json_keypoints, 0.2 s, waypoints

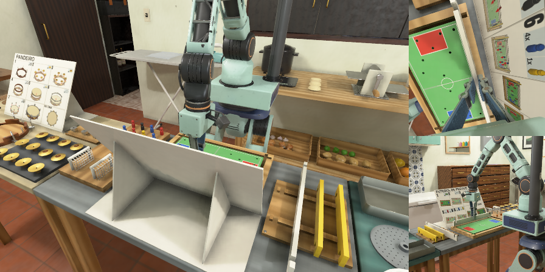R 485 38 889, 0 -1 -100, 100 -1 0, 9. Base. Camera 960 274 1296, -79 -36 -50, -42 91 1
{"arm": {"points": [484.9, 38.7, 1008.5, 470.3, 38.2, 888.5, 499.5, 38.0, 888.5]}, "base": [0.0, 0.0, 0.000]}

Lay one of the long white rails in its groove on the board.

{"arm": {"points": [483.9, 40.3, 1005.2, 474.1, 39.8, 885.2, 494.1, 39.4, 885.2]}, "base": [0.1, -0.5, 0.000]}
